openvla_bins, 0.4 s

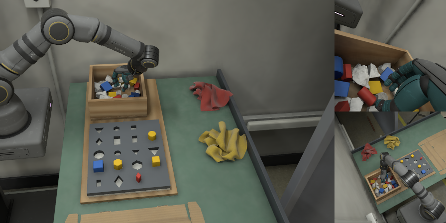R -183 -96 1278, -19 76 63, -75 -53 41, 26, tips 13 20 104, 18 59 105, 3 59 105. Base. Camera 897, 5 -74 -67

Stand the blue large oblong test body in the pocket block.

127 131 130 133 130 125 83 128 128 128 128 128 128 128 128 128 128 128 128
